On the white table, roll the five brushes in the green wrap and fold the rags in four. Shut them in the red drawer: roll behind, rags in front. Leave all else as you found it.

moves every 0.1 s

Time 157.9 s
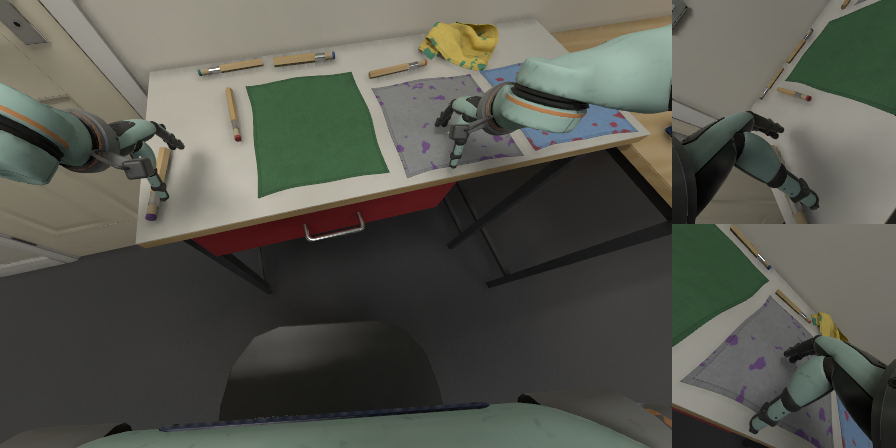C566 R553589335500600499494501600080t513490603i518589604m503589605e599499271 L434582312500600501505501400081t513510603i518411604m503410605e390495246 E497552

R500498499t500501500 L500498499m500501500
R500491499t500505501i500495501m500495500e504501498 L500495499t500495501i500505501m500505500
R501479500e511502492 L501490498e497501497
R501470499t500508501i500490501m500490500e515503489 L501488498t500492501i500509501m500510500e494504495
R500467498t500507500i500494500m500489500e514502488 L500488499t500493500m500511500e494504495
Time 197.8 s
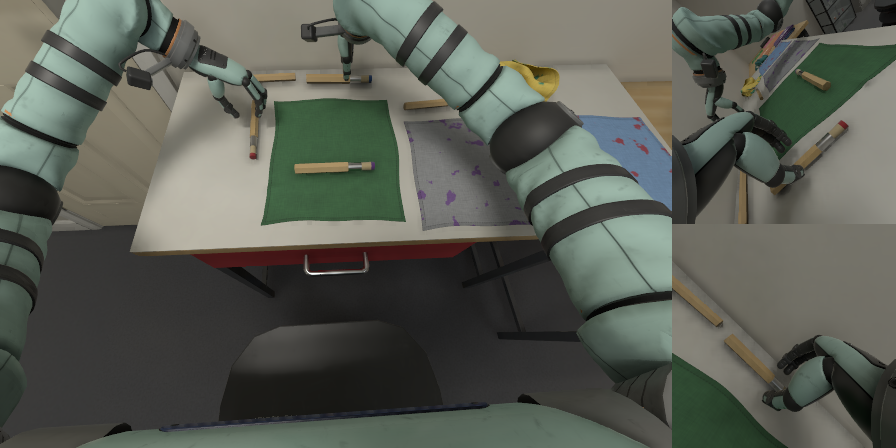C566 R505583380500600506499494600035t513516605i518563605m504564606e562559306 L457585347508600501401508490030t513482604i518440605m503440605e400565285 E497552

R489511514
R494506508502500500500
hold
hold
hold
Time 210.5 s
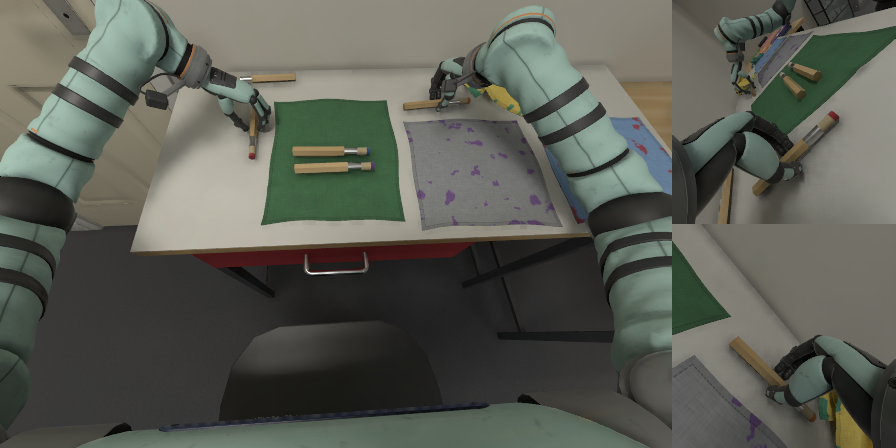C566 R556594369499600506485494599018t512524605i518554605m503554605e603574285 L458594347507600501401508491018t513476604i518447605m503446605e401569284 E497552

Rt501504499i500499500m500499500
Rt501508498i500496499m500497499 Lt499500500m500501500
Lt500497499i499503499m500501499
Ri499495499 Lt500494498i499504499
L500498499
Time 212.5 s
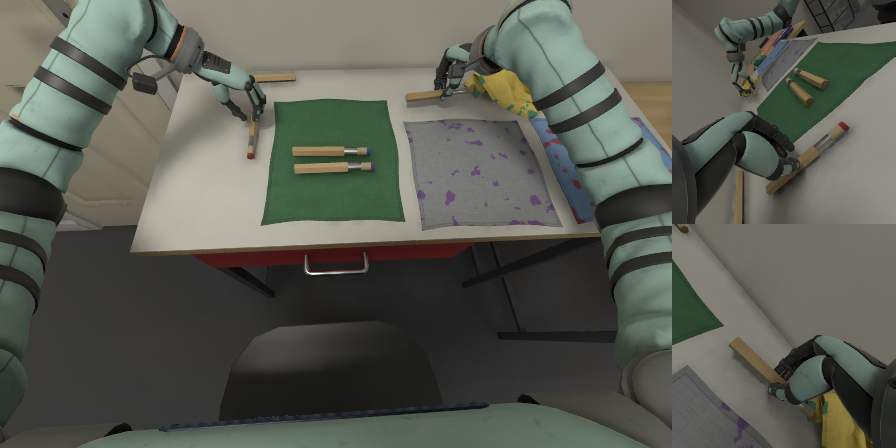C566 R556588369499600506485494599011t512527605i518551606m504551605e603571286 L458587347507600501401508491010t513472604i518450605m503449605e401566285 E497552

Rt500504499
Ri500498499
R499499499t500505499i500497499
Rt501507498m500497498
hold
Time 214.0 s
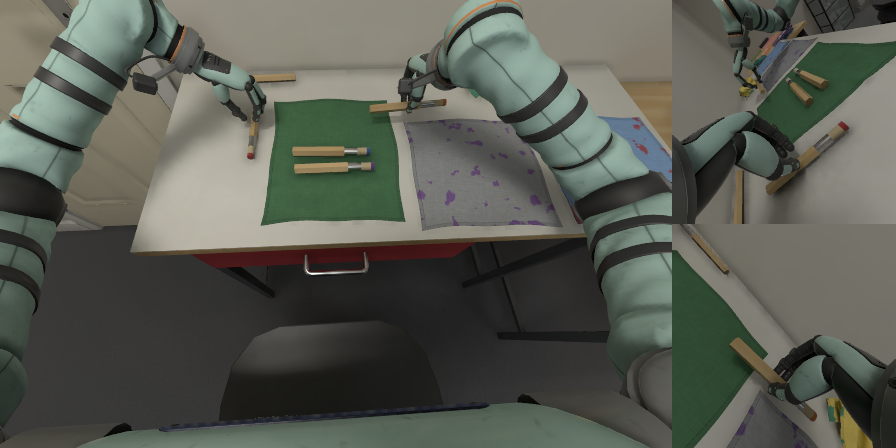C566 R534584353499600507489493599011t512527605i518551605m503551605e596571291 L458587347507600501401508491010t513472604i518449605m503449605e401566285 E497552

R464498474499501500500t500505499i499497499m500498499
R465498473t501505499i499498499e476502512
R465499474500501500500t500496501i500503501m500502501e474502512
R465500477500502500500m500502501e473500512
R466499477t500496501e472497512
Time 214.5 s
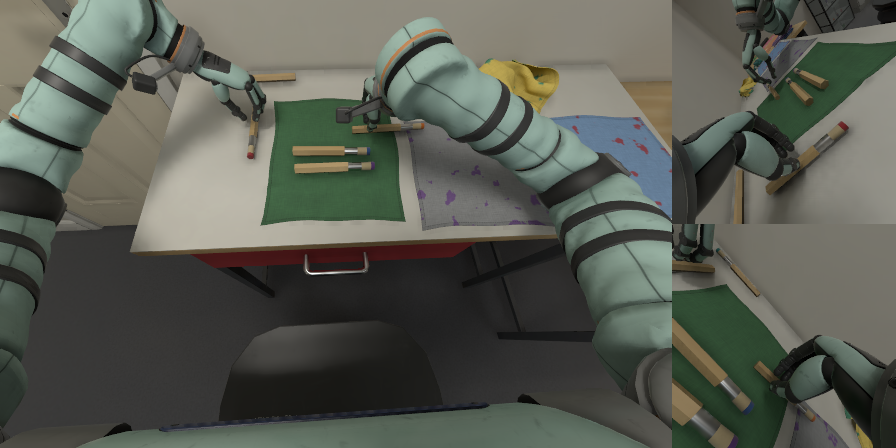C566 R514584340499600507492493599008t512530604i518550605m503550605e584570298 L458587347507600501401508491010t513472604i518449605m503449605e401566285 E497552

R466498476499501500500e471495511
R471500479
R480502485500501500500
R486504489
R487504490
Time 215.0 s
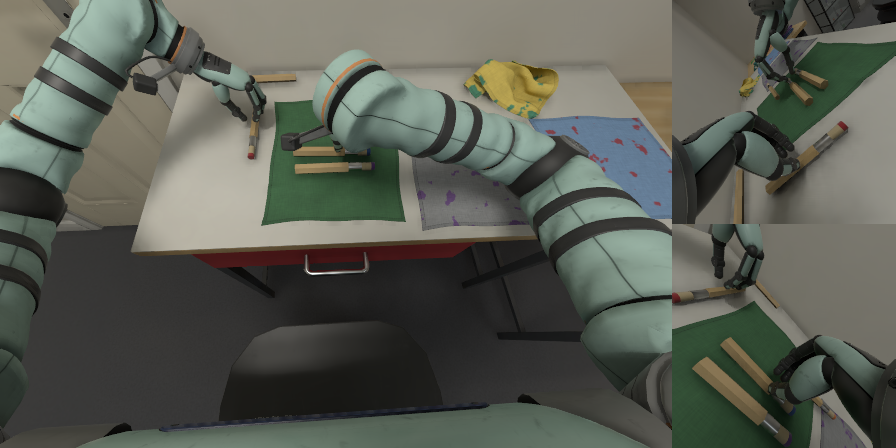C566 R501586331500600507494493600010t512528604i518551605m503551605e572568302 L458588347508600501401508491010t513472604i518449605m503449605e401566285 E497552

R490504492
R496504495
R500504498500501501500
R501504499
R501502499500500500500
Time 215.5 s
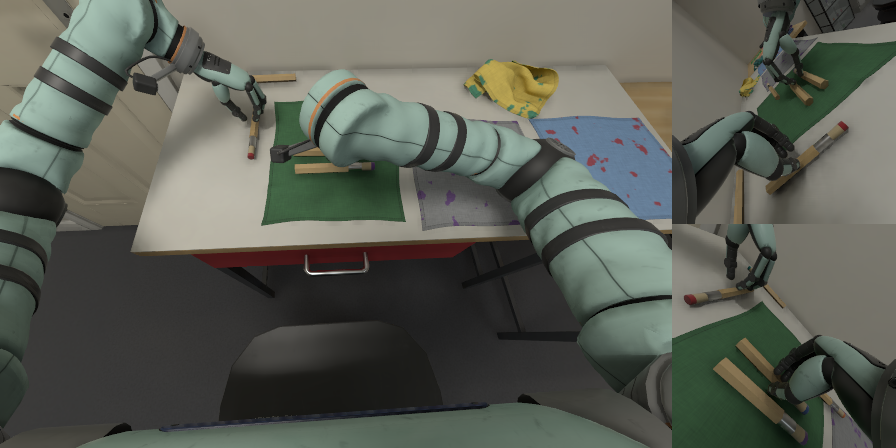C566 R498589329499600507495493600010t512528604i518551605m503551605e570570302 L458588347508600501401508491010t513472604i518449605m503449605e401566285 E497552

R501500498
hold
hold
R501498499
R501496499
R501491499
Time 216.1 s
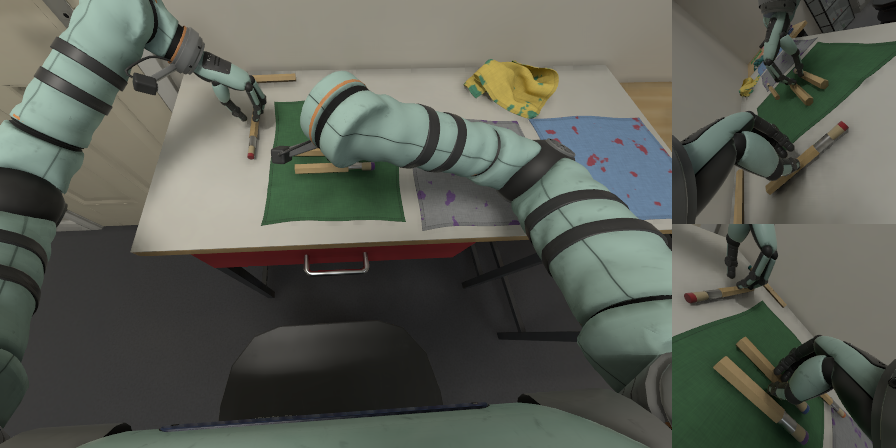C566 R498589329500600506494494600010t512528604i518551605m503551605e570570302 L458588347508600501401508491010t513472604i518449605m503449605e401566285 E497552

R502488499
R503487499
R509488503t500497500i500503500m500503500
R519492510e514506495
R526495515t500495500i500505500m500505500
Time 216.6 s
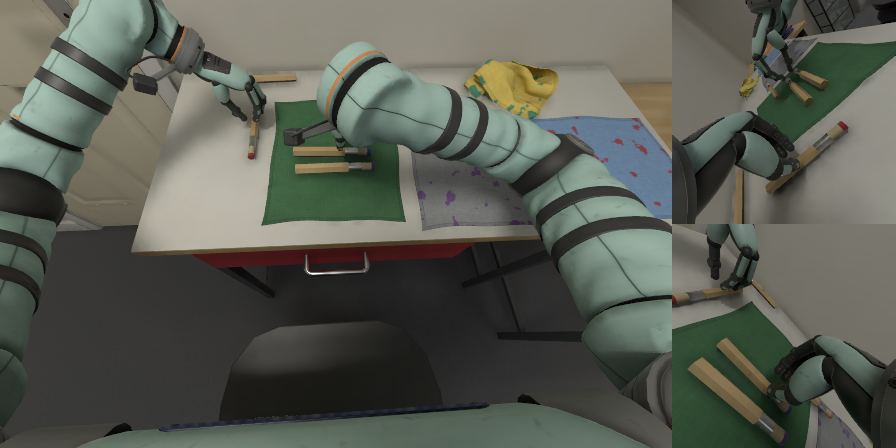C566 R504584332499600506494494600015t512526604i518553605m503553605e574568302 L458588347508600501401508491010t513472604i518449605m503449605e401566285 E497552

R528495517
R528494516t500495500i500504500m500505500
R528494516i500504500m500504500
R522495512
R511497505
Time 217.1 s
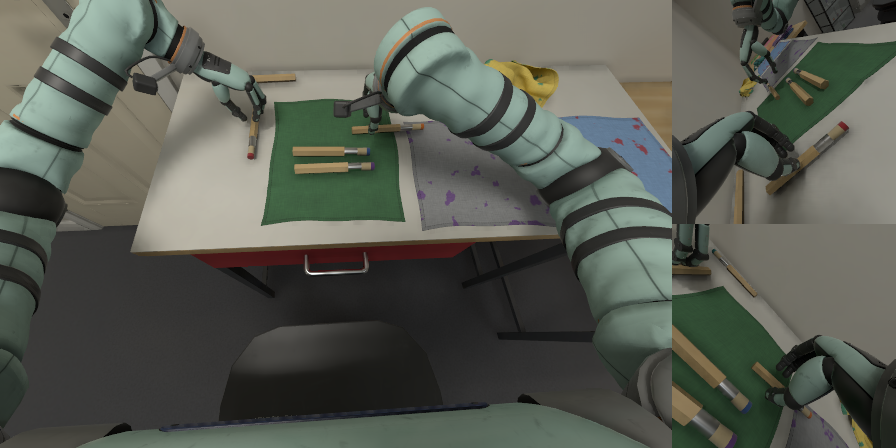C566 R517582341499600506494494600026t512521604i518559605m503559605e585569298 L458588347508600501401508491010t513472604i518449605m503449605e401566285 E497552

hold
hold
hold
R508502505499499500500 L501499499500501501500t500503500i500497500m500497500
R516506512497498500500 L501500499500502502500
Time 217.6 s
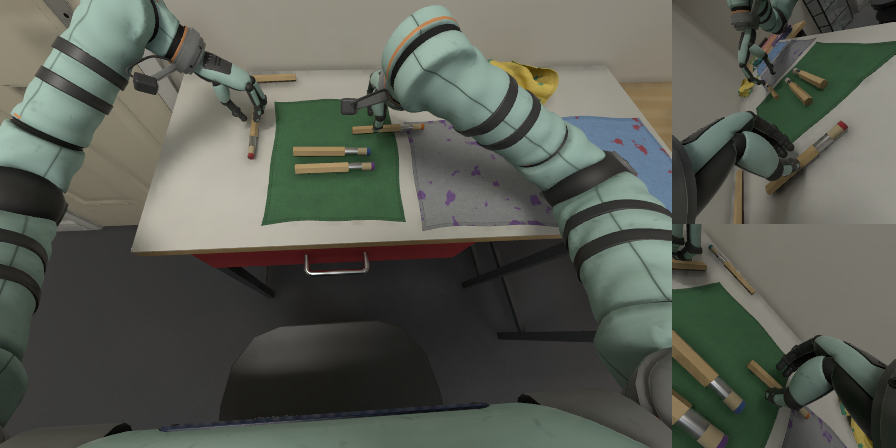C566 R519583343500600505493495600026t512520604i518559605m503559605e586570297 L458588347507600501401507492013t512473604i518448605m503448605e401566286 E497552

R519508514497499500500 L502500499500502503500t500505500i500495500m500495500
R519508514498499500500 L502500499500502503500t500503500i500498500m500498500
R518507514497498500500e506508494 L501500499500502503500t500505500i500495500m500495500
R516507513497498500500 L500501500500502503500
R509507508 L500503500
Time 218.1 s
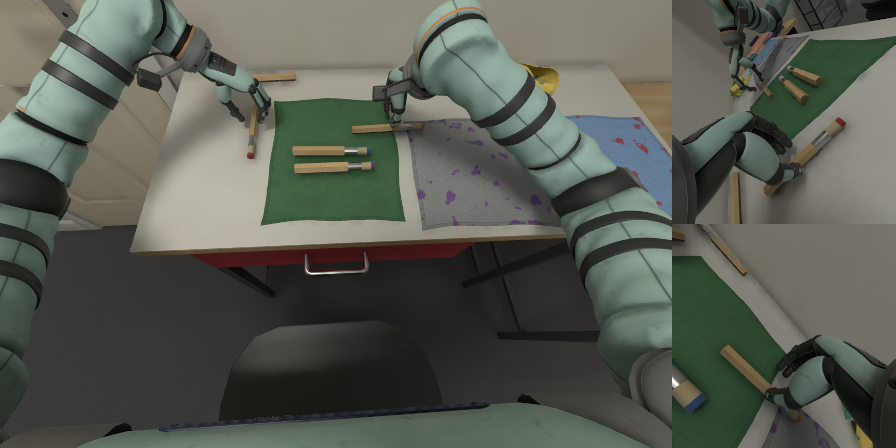C566 R528588351499600499490501600026t512520604i518559605m503559605e591573294 L458589347501600500400501495024t512479604i518442605m503442605e403564287 E497552

R503508502 L500505499
R500508499 L499506499
R499507499 L498506499
R499506499 L499504499
R500503498 L500502499
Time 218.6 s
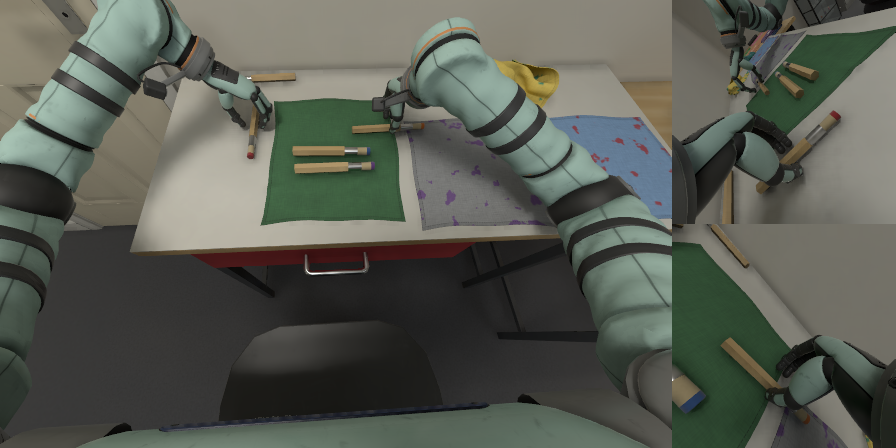C566 R529593351500600499490501600026t512520604i518559605m503559605e591575292 L458592347501600500400501496026t512480604i518441605m503441605e403566286 E497552

R501501498 L500501499
R501501499 L500502498
R500501499 L501502498
R500501499 L501502499
hold
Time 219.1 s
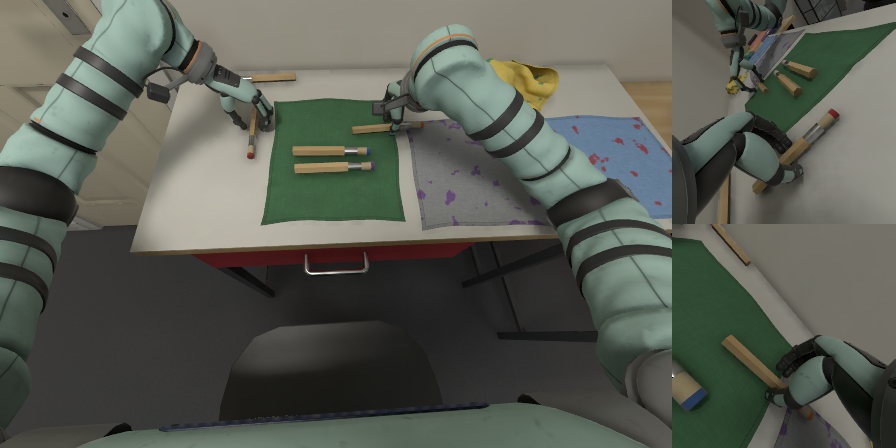C566 R529594351500600499490501600026t512520604i518559605m503559605e591576291 L458594347501600500400501495026t512480604i518442605m503441605e403567286 E497552

hold
hold
hold
R500498498501500500500 L499500498
R500499497 L499500498500500499500
R500499496502500500500 L500500498500500498500
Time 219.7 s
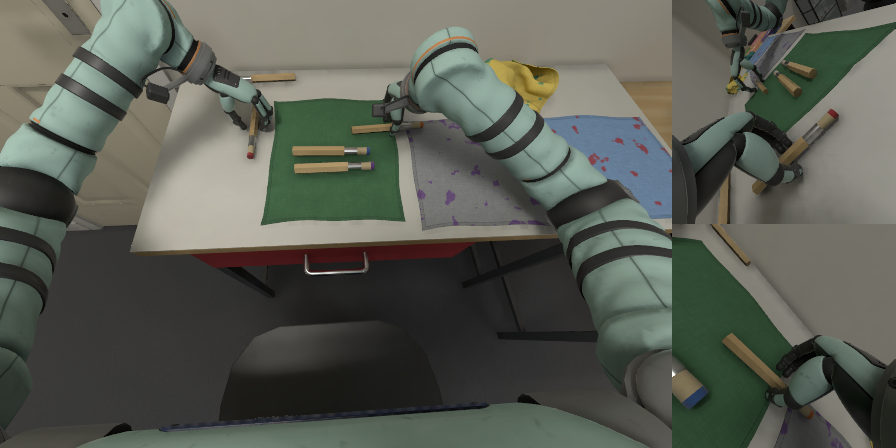C566 R529594351500600500490500600026t512520604i518559605m503559605e592577291 L458594347502600500400502495026t512479604i518441605m503441605e403567286 E497552

Lt501501501
R500499498t501499500 L500500499500500499500
Lt502501501
Rt501505500i500495500m500495500 Lt501495500i500505500m500505500
Rt500504500 Lt501494500
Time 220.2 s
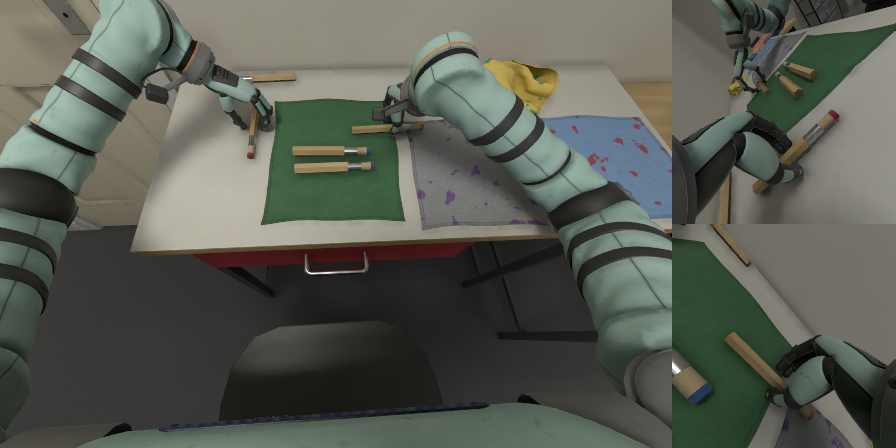C566 R529594350500600502490498600024t513521604i518558605m503558605e592577291 L458594347503600500400503495025t512480605i518442605m503442605e403568286 E497552

Ri500495500m500495500 Li500505500m500505500
Rt500504500i500495500m500495500 Lt501493500i500505500m500505500
Ri500495500m500495500 Lt501496499i500501500m500501500
Rt500503500 Lt501491498i500504499m500502499
Rm500498499 Lt501487496i500507498m500504499
